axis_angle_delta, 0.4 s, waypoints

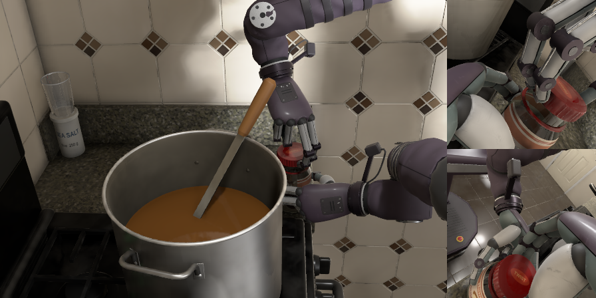R 558 -220 1045, 0 0 -100, -46 89 0, 56, tips 15 6 140, 24 76 141, 7 78 141, -9 36 58, -23 36 52. L 562 -218 972, 47 -81 -35, -87 -50 0, 63, tips 15 -4 140, 23 -80 141, 7 -83 140, -9 -36 58, -23 -36 52. Camera 581 674 1668, 11 -82 -57, -99 -10 -5

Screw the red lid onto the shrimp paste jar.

right position: -0.1 0.0 -0.2; rotation: -0.01 0.00 -1.00 33.0; gripper: 4.1; thumb: 0.1 1.4 -0.1; index: -0.1 -0.8 -0.2; middle: 0.0 -0.9 -0.2; ring: 0.0 -0.1 0.0; little: 0.0 0.0 0.0
left position: 0.0 0.0 0.0; rotation: -0.03 -1.00 -0.02 0.1; gripper: 4.8; thumb: 0.1 -4.0 -0.8; index: -0.2 2.2 -0.5; middle: -0.1 2.2 -0.6; ring: 0.0 0.0 0.0; little: 0.0 0.0 0.0
